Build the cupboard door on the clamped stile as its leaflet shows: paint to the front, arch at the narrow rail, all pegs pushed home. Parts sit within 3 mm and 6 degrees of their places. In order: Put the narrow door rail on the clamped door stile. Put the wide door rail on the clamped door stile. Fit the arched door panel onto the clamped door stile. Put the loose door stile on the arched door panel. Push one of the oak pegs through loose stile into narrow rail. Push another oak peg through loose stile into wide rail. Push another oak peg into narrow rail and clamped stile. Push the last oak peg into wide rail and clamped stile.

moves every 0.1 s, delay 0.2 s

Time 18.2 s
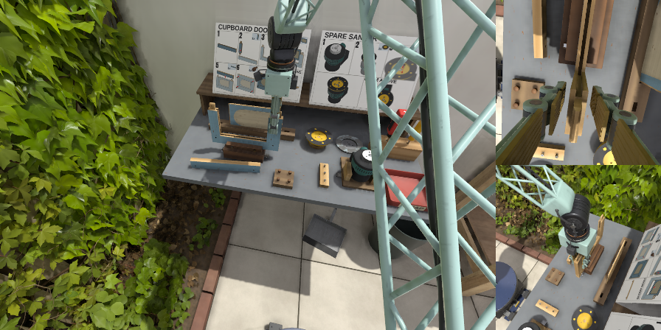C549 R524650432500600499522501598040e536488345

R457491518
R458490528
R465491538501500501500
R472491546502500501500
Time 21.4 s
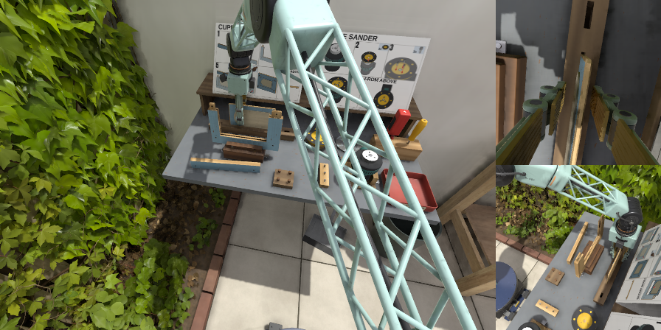C549 R491675477500600503521497598037e515534374

hold
hold
R500498501
R500492501
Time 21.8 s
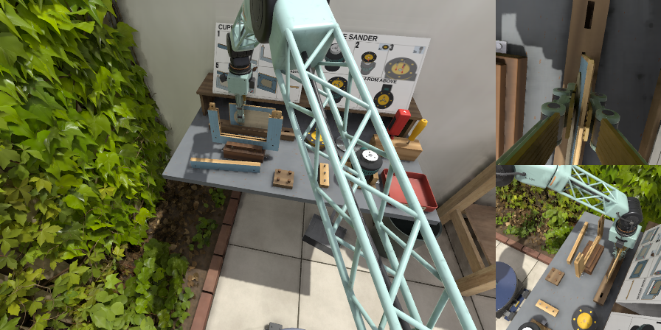C549 R491675477500600503521497598008e515534374

R500482500
R500467500
R500455499
R498448495
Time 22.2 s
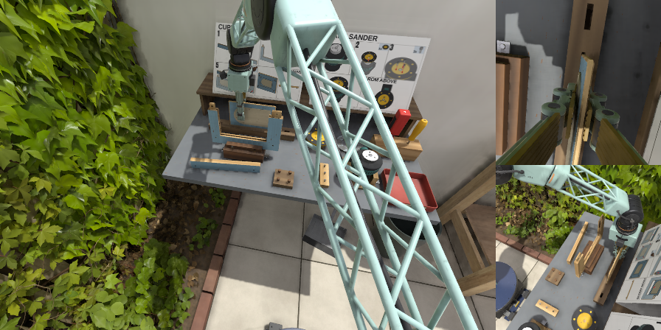C549 R491670477499600503521497598008e516532373

R496447491
R495447485
R494449479
R492453472
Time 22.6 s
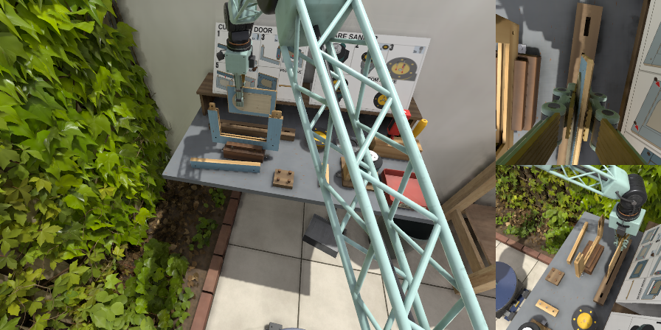C549 R490649474499600504521496598008e517519366

R491456466
R491459463
R492462462
R491464462497500500500
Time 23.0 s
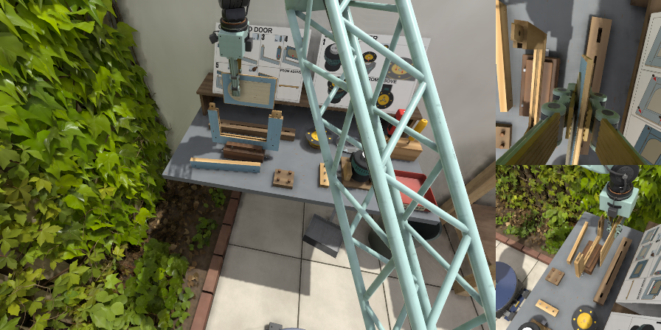C549 R487629462499600505521495598008e516502354

R491465462496500501500
R493473466496500501500
R495485473496500501500
R497504484496500501500
